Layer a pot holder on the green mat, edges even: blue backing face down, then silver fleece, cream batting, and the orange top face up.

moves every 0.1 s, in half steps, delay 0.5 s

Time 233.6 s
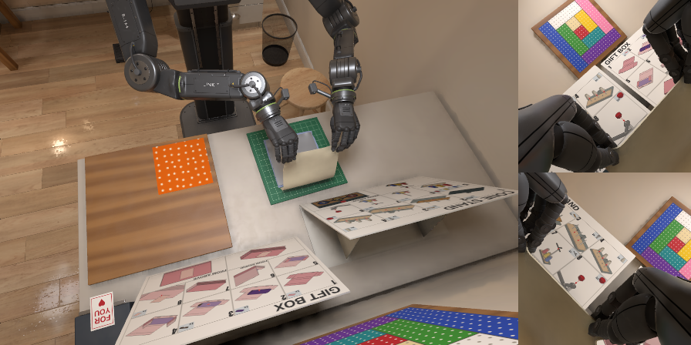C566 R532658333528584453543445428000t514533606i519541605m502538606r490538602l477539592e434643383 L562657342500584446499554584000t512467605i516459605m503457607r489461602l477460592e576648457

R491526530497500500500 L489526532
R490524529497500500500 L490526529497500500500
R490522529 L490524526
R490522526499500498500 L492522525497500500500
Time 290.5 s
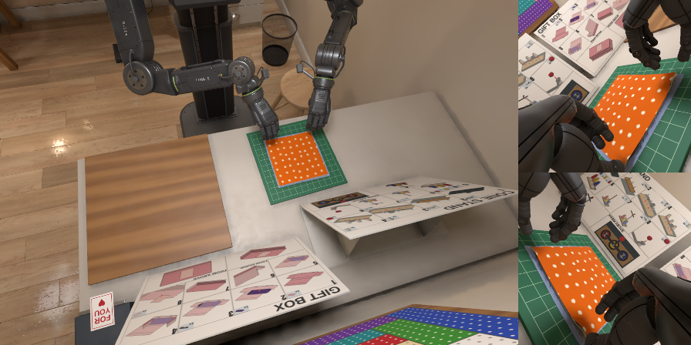C566 R519681367510599488563484424021t513522604i518556605m503556605r490557602l477558592e426658394 L553681377498599484513516598021t513478605i518444605m503444605r489444602l477442592e581644477

R496512501 L497512502
R496512501 L497512502
R496510501 L497510502
R497510500 L498510501
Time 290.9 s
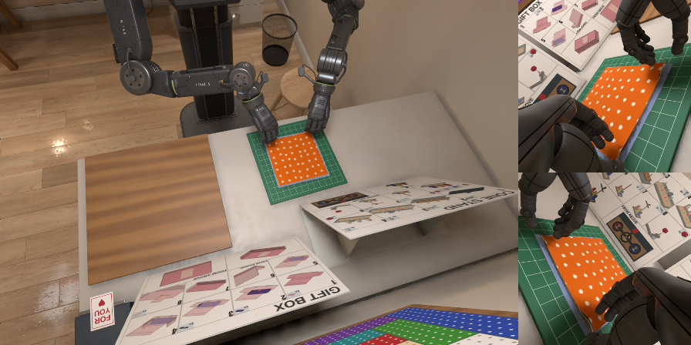C566 R519685367504600495567494426021t513522604i518556605m503556605r490557602l477558592e426654391 L553684376499600494518506598021t513478605i518444605m503444605r489444602l477442592e581644473

R498508501 L498508501
R498508501 L498508501
R498506501 L497506502
R498506501 L497504502
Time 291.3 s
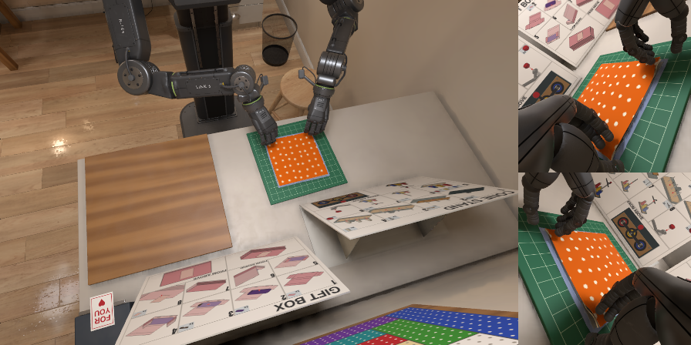C566 R518687367503600497568496427021t513522604i518556605m503556605r490557602l477558592e425652389 L553687377499600496519504598021t513478605i518444605m503444605r489444602l477442592e580645472

hold
hold
hold
hold
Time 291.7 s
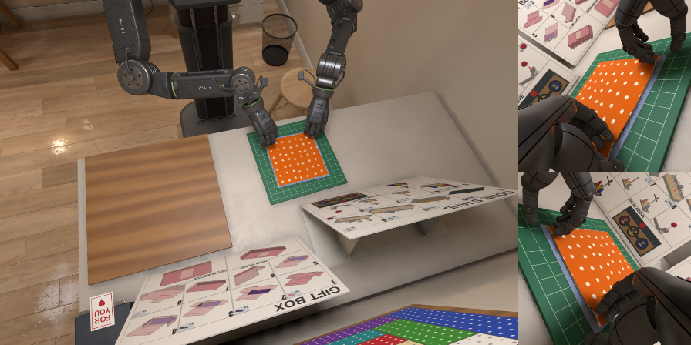C566 R518689366503600497568496427021t513522604i518556605m503556605r490557602l477558592e425653389 L553688377499600496519504598021t513478605i518444605m503444605r489444602l477442592e580645472

hold
hold
L498500501
L498502501
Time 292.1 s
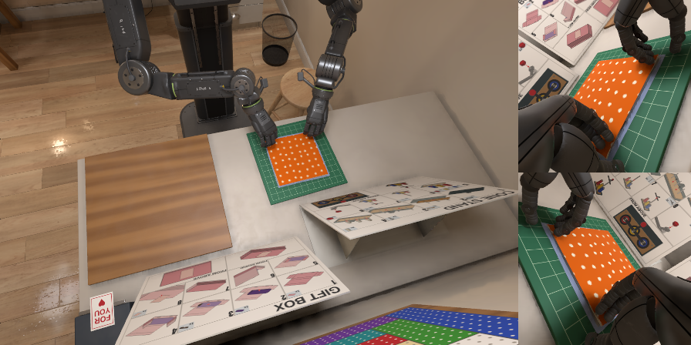C566 R518690366503600497568496427021t513522604i518556605m503556605r490557602l477558592e425653389 L553689377499600496519504598021t513478605i518444605m503444605r489444602l477442592e580645472

hold
hold
L496500501
hold
hold
hold
Li500501501m500500501
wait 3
Li500500499
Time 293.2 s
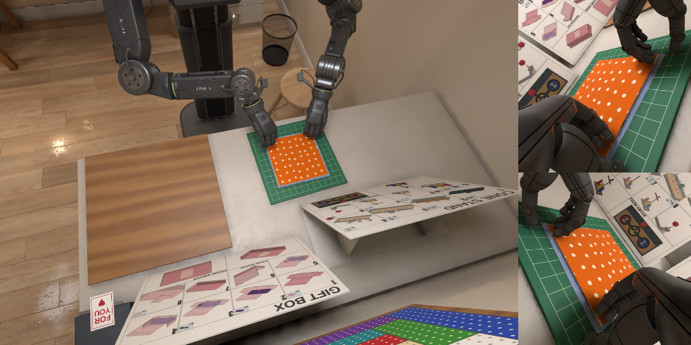C566 R518690366503600497568496427021t513522604i518556605m503556605r490557602l477558592e425653389 L553690377499600496519504598021t513478605i517444606m503444605r489444602l477442592e580646472

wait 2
R497496502 L498496501i500499500
R496492501 L498494501
R496488501e500490490 L498488501
R497482500 L498484501
R498476501e499476480 L498476501
R498470501e500472477 L498472504
R497464502e499462470 L498464504
R497462502e499458467 L497462502
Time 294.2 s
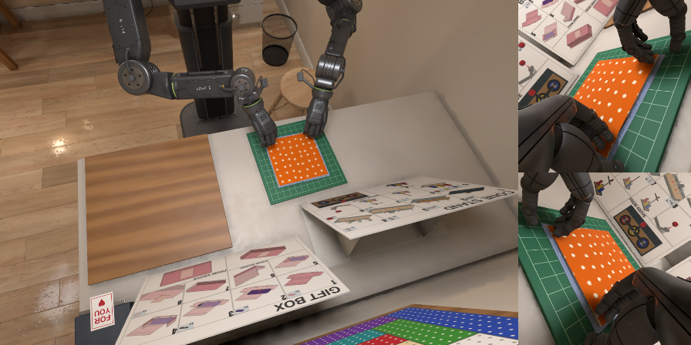C566 R518689366503600497568496427021t513522604i518556605m503556605r490557602l477558592e425653389 L553689377499600496519504598021t513478605i517444605m503444606r489444602l477442592e580646472

R497470502 L498470501
hold
hold
hold
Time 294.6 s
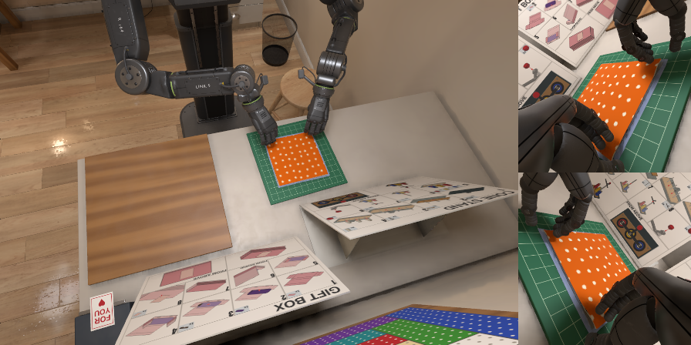C566 R518686366503600496568496427021t513522604i518556605m503556605r490557602l477558592e425650387 L553686377499600496519504598021t513478605i517444605m503444606r489444602l477442592e580644472

hold
R495490504t500497500i500504500m500503500r500503500l500504500e498490494 L499490506t500502500i500498500m500497499r500497500l500497500
R492482506498500497500t500492500i500509500m500509500r500509500l500509500e493484488 L499482511497498500500t500508500i500492500m500492499r500492500l500491500
R489472512496502495500t500486500i500514500m500514500r500512500l500513500e488472482 L500472516493498501500t500513500i500487500m500487500r500488500l500487500
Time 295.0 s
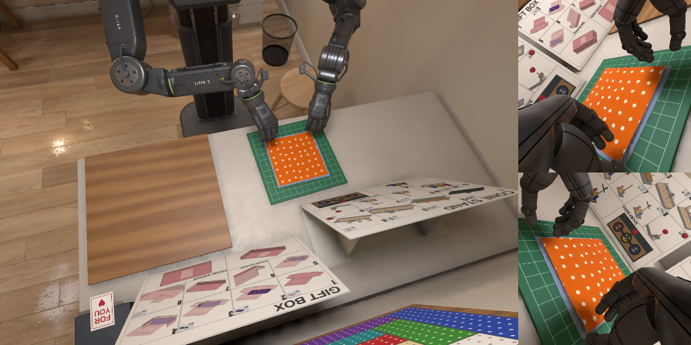C566 R518682367503600497568496427021t513522604i518556605m503556605r490557602l477558592e425645383 L553682377499600496519504598021t513478605i517444605m503444606r489444602l477442592e582643472

R484468515495502494500t500483500i500517500m500517500r500514500l500516499e484466477 L502466519493498501500t500517500i500483500m500484500r500486500l500487499
R482462519495502494500t500482500i500517500m500517500r500517500l500516497e483458472 L502460524491498502500t500518500i500483500m500482500r500483500l500487498
R479460522493502495500t500482499i500517500m500518500r500516500l500514495e483456472 L502458529491498502500t500518499i500485500m500482500r500483500l500487496
R476458527492502493500t500486498m500514500r500513499l500509495e482454474 L503456533488496502500t500515498i500487499m500485500r500485500l500489495
R472456530491504492500i500507499r500509499l500506497e480452475 L506454539488496502500i500491499r500490500l500491496e525440544
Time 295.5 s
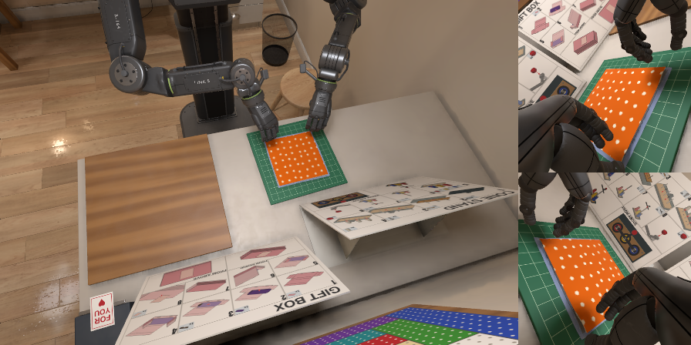C566 R518680367503600496568495427028t513519604i518560605m503559605r490560602l477562592e424644382 L553681377499600496519504598026t513480605i518441605m503441605r489440602l477439592e582642473

R467456532491504492500t500496499r500506500e478452476 L507454543487496503500
R465458533490504490500r500503500e478450476 L506456546487496503500
R465462533490504490500e481446477 L506462546487496503500
R466466535490504490500e490430475 L505466545487496503500e519400546
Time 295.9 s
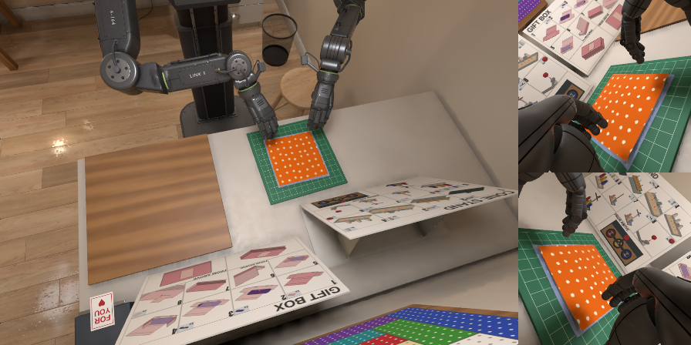C566 R516675369506600493567491426071t512498605i518582606m503581605r489580603l476582589e422638378 L554675380498600491518509598069t513501605i518420606m503419605r489420603l477421590e584638477

R465468536491504492500e500402472 L501468543487498503500e507424548
R462468538490504490500e516362469 L499468547486500501500
R458468541488504492500e537328476 L501466553486498501500e461538590
R458468544488504492500e559308491 L507468561486496501500
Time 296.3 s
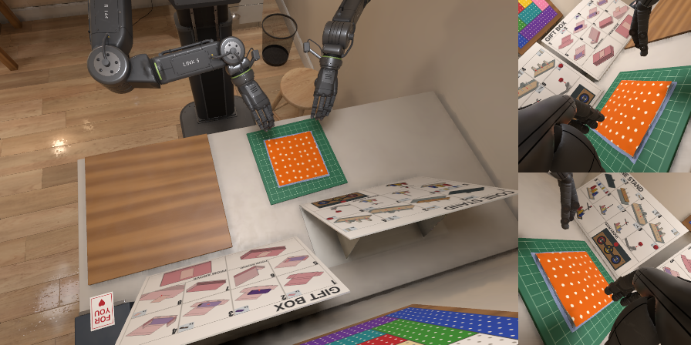C566 R511669374511599488565484426081t512489603i518589604m503589605r489590602l476588586e418631374 L555668386497599484515516598081t513510603i518411604m503411605r489410603l477412586e588627485

R457470542489504493500e577304513 L513470561486494501500
R459476538491504495500e589318534 L512476557487496500500
R464482529492504496500e586348547 L509480547489496499500e447536568
R475488517e562398540 L505486532
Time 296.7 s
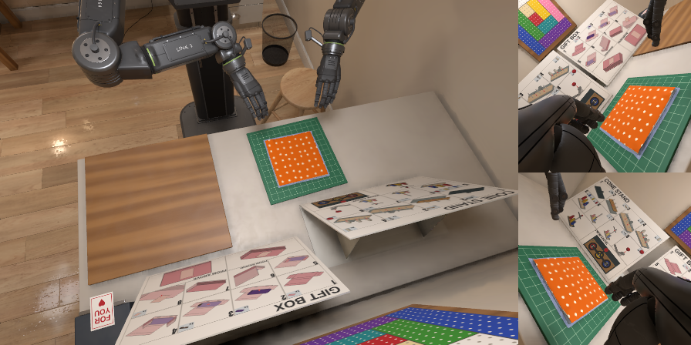C566 R507663379516597482562476426081t512489603i518589604m503589605r489590602l476588586e417618370 L556663393496597477513524596081t513511603i518411604m503411605r489410603l477412586e590616493

hold
R493496503500502500500
hold
hold
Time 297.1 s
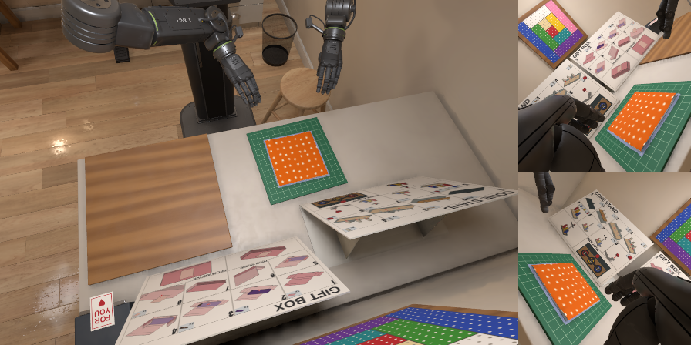C566 R501659385521595475559468426081t512489603i518589604m503589605r489590602l476588586e427589370 L557658401496595469511532594081t513511603i518411604m503411605r489410603l477412586e581624509

hold
hold
hold
hold
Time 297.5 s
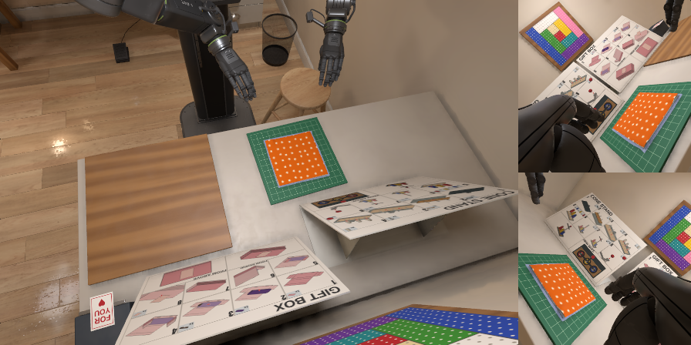C566 R498657387521594473558465426081t512489603i518589604m503589605r489590602l476588586e435576374 L558657405497594466510535593081t513511603i518411604m503411605r489410603l477412586e577627514

hold
hold
hold
hold
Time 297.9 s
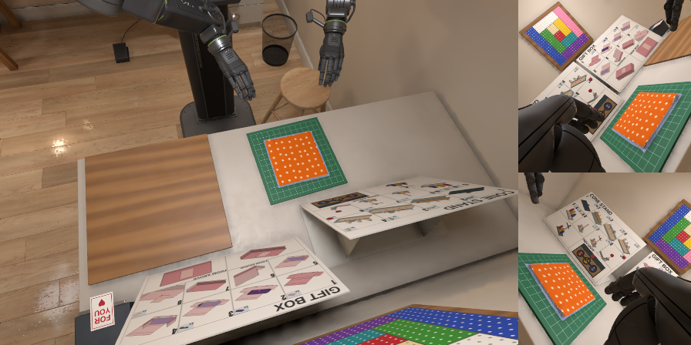C566 R498657387521594473558466426081t512489603i518589604m503589605r489590602l476588586e435576374 L558657405497594466510534593081t513511603i518411604m503411605r489410603l477412586e576627514

hold
hold
hold
hold
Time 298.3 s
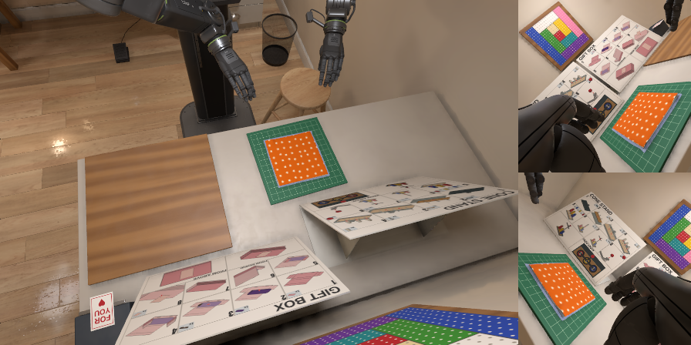C566 R498657387521594473558466426081t512489603i518589604m503589605r489590602l476588586e435576374 L558657405497594466510534593081t513511603i518411604m503411605r489410603l477412586e577627514

hold
hold
hold
hold
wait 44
done
